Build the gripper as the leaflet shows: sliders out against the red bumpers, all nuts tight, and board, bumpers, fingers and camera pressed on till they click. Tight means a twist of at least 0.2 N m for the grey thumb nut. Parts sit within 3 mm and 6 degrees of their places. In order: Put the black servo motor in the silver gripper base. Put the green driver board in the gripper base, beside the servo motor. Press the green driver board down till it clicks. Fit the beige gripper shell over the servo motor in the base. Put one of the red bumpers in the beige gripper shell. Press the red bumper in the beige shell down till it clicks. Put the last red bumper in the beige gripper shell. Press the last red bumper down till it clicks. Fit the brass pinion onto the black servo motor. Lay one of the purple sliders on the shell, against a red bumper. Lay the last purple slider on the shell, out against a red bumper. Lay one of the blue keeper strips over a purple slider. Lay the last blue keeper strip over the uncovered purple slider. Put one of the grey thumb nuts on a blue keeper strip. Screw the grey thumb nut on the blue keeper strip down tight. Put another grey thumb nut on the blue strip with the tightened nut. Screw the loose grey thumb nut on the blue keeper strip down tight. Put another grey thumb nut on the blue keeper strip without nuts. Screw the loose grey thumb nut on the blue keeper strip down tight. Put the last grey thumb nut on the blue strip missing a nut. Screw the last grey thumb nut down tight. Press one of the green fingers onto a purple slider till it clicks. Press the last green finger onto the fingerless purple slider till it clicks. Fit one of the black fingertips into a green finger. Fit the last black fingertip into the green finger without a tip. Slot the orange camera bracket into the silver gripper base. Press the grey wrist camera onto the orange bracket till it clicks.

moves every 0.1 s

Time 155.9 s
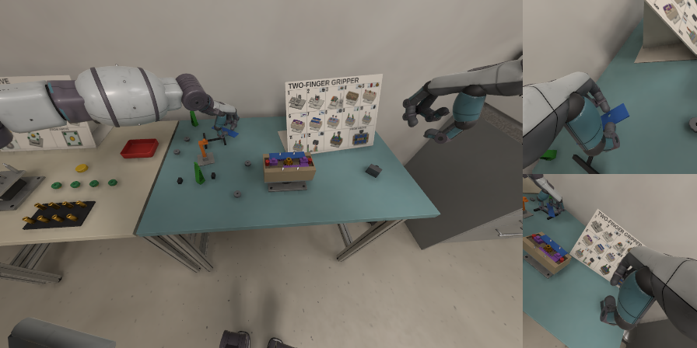C551 R595565337500600500473500596014t524534633i526582635m509554593e669531221 L463621408500600501446501416014t525466634i526420636m508445579e364542313 E511551

L516492483500520499500
L516493483499521500500
L516493483499521500500
L516493484499520500500e503498503
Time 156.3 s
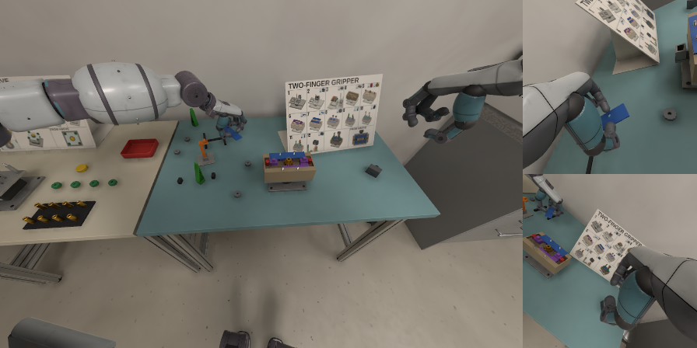C551 R595565337500600500473500596014t524534633i526582635m509554593e669531221 L470618402500600501425501434014t525466634i526420636m508445579e364542313 E511551

L516493483499520499500e504499504
L516492483499520499500e505500504
L516493483499520500500
L516493484500520500500
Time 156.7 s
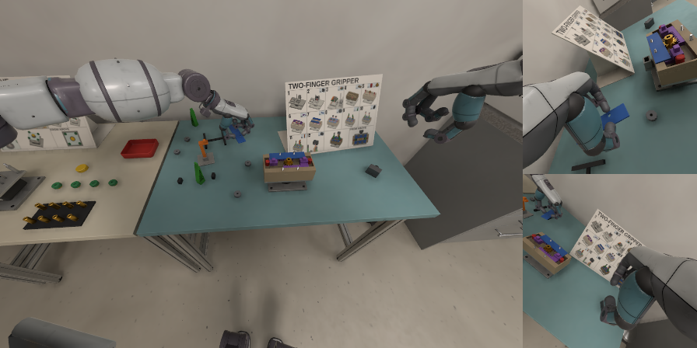C551 R595565338500600501473500596014t524534633i526582635m509554593e670531221 L476615395501600501410502457014t525466634i526420636m508445579e366542314 E511551

L516495483499520500500
L516494483499520499500
L516493483499520499500
L516494483500520500500e512502510
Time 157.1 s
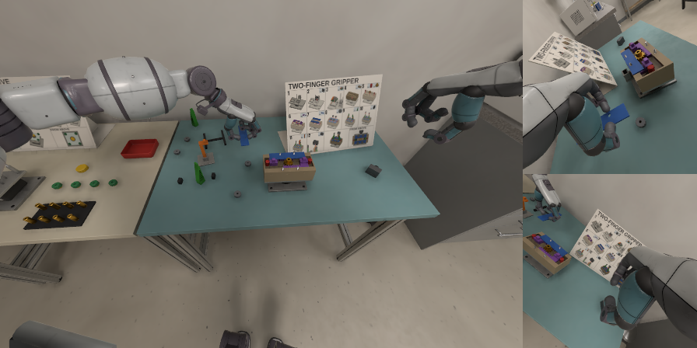C551 R595565338500600500473500596014t524534633i526582635m509554593e669531221 L483613388502600501401502484014t525466634i526420636m508445579e369544317 E511551

L516494483500520500500e513501511
L517494483499520500500e514502511
L516494484499520500500e515503511
L516494484499520500500
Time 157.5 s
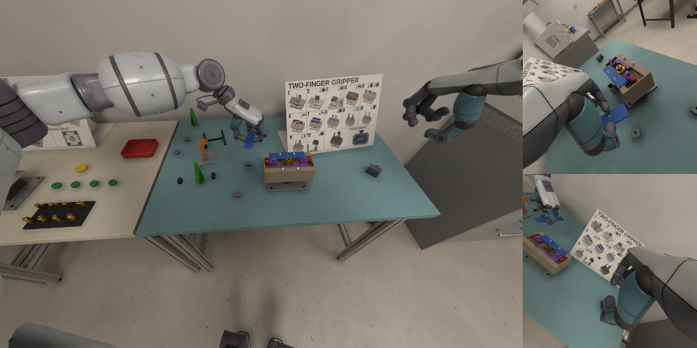C551 R595565337500600501473500596014t524534633i526582635m509554593e669531221 L490610381502600501401502512014t525466634i526420636m508445579e374545321 E511551

L516495483499520500500
L516494483500520500500
L516495484500520500500
L516495483499520500500e521501513
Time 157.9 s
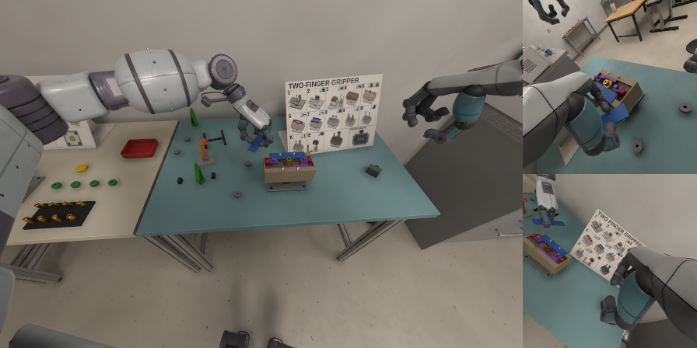C551 R595565337500600500473500596014t524534633i526582635m509554593e669531221 L496608375503600501408502539014t525466634i526420636m508445579e381546325 E511551

L516496483499520500500e521497513
L517495483500520500500e522498513
L517496484500520501500e524502513
L516496484500520501500e524501512
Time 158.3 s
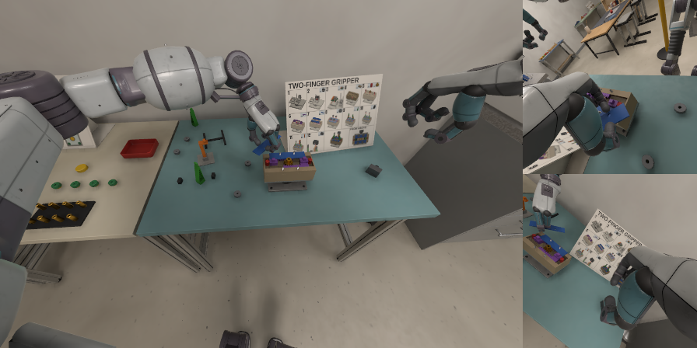C551 R595565337500600500473500596014t524534633i526582635m509554593e670531221 L503606368503600500423503563014t525466634i526420636m508445579e389546330 E511551

L516497483499520500500e524500512
L516498483499520500500
L516499483500519500500
L517498483500519500500
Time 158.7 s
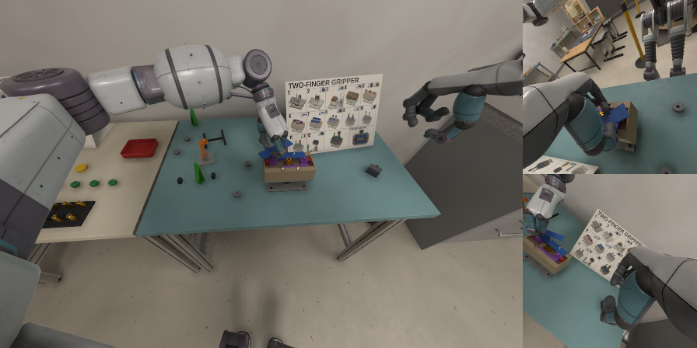C551 R595565337500600500473500596014t524534633i526582635m509554593e669531221 L510605361504600499443503582014t525466634i526420636m508445579e399547335 E511551

L517500483500520501500
L517502483500520501500e529499510
L516505484500520500500t500493497i502509496m500499499e528499509
L515507485500520500500e527501508
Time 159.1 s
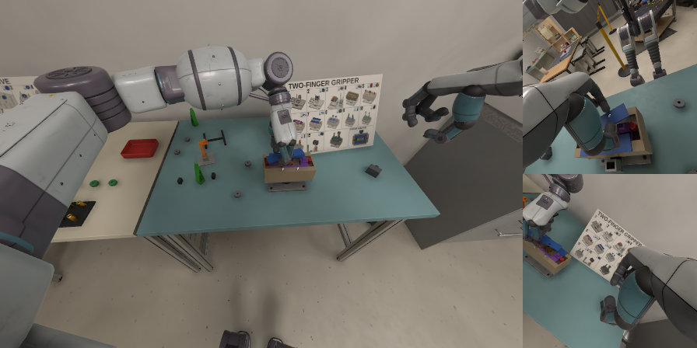C551 R595565338500600500473500596014t524534633i526582635m509554593e669531221 L516606354504600499468502595014t525466634i526421636m508445579e409547339 E511551

L511513488499518500500e525506507
L508513493500515500500
L503509497500509501500
L501503498500504501500
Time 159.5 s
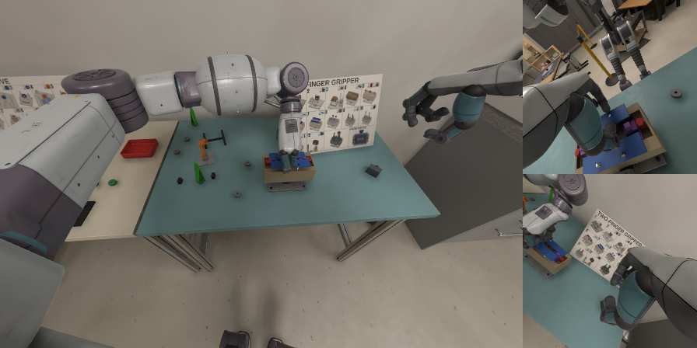C551 R595565337500600500473500596014t524534633i526582635m509554593e669531221 L520610350503600497489503599014t524467634i527421636m508444579e417549341 E511551

L500500500
hold
hold
L500502500500499500500
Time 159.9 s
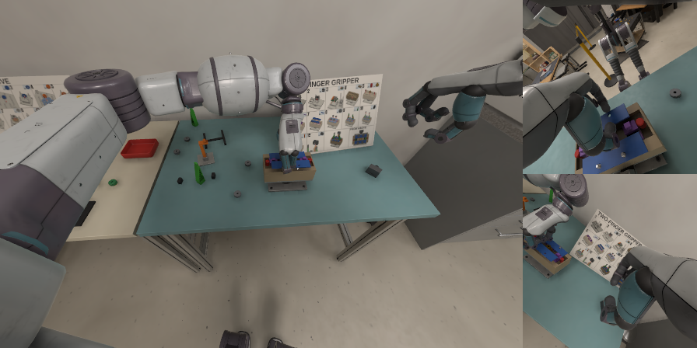C551 R595565337500600500473500596014t524534633i526582635m509554593e670531221 L520610350503600497490503599014t524467634i527421636m508444579e418549341 E511551

L500503500501498500500
L500504500
L500504500
L500505500
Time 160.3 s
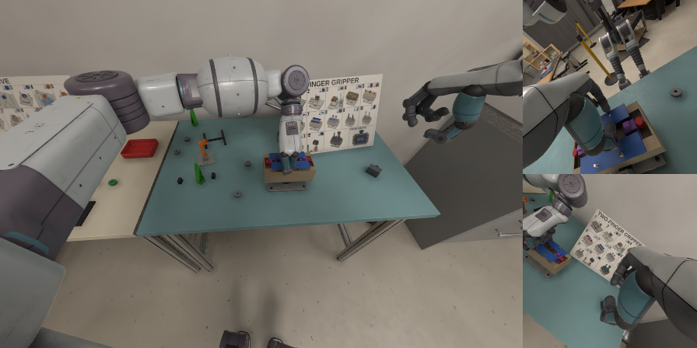C551 R595565337500600500473500596014t524534633i526582635m509554593e670531221 L520612350503600498488502599014t524467634i527421636m508444579e418550341 E511551

L500505500
hold
hold
hold
L499503500
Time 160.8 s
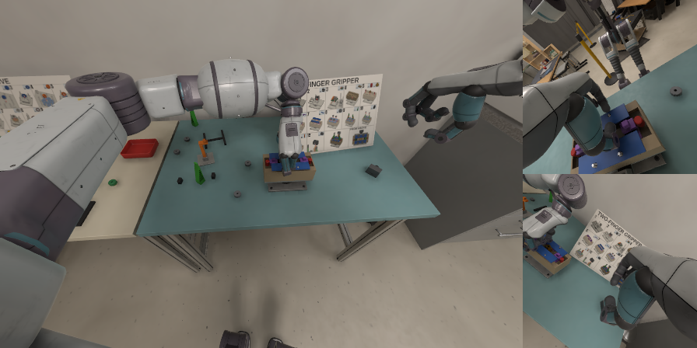C551 R595565337500600500473500596014t524534633i526582635m509554593e670531221 L520613350503600498488502599014t524467634i527421636m508444579e418551341 E511551

L499506500
L500506500
hold
hold
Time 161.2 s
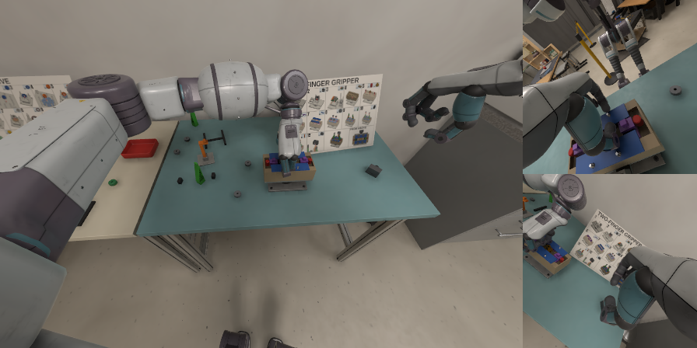C551 R595565337500600500473500596014t524534633i526582635m509554593e670531221 L520614350503600498488502599014t524467634i527421636m508444579e418552341 E511551

hold
Lt500496499i500504498
Lt500499500i500501500
Lt500501500i500499500
hold
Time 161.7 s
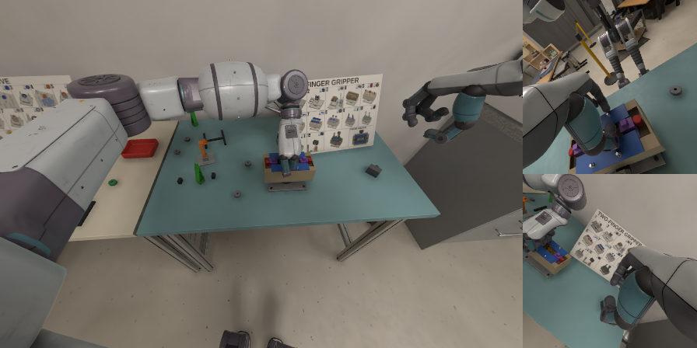C551 R595565337500600500473500596014t524534633i526582635m509554593e670531221 L520615350503600498488502599015t524467634i526420636m508444579e418552341 E511551

Lt500502500i500498500
L500499500t500502500i500498500
L500493500t500505500i499495500m500500501
L500485500t500506500i499493499m500501506
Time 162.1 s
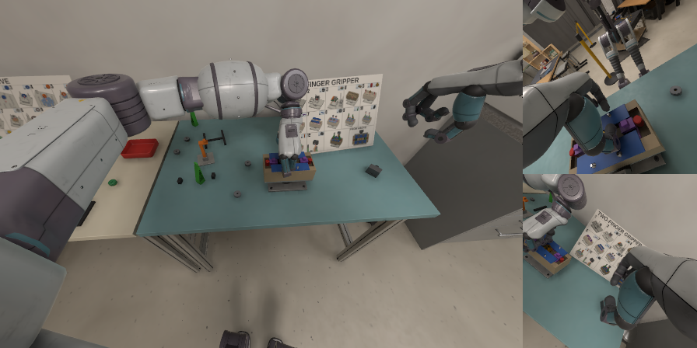C551 R595565337500600500473500596014t524534633i526582635m509554593e670531221 L520613350503600498488502599020t524471634i526416636m508444579e418551341 E511551

L500474500t500503499m500500507e499485501
L500470500m500500507e498482501
L500477500m500500507
Lt500499500m500501506
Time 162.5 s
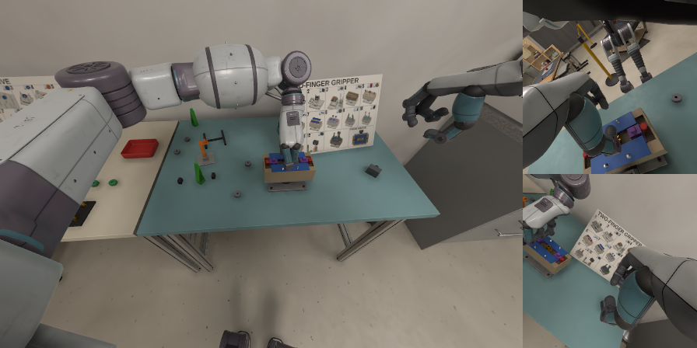C551 R595565338500600500473500596014t524534633i526582635m509554593e669531222 L520604350503600498488502599024t524473633i525412635m508445589e417546341 E511551

Lm500501505
Lm500501503
hold
Lt500500502i499499503m500500502
Lt501506510i500490512m499499514
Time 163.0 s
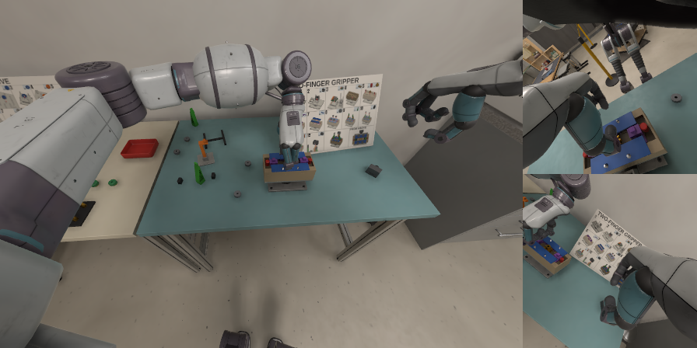C551 R595565337500600500473500596014t524534633i526582635m509554593e669531221 L520604350503600498488502599023t524472634i525411636m508446593e417546341 E511551

Lt501521519i501475519m498485539
Lt500531518i504465515m499450557
Lt498532509i507471506m501434547
Lt497521501i507486500m502446522
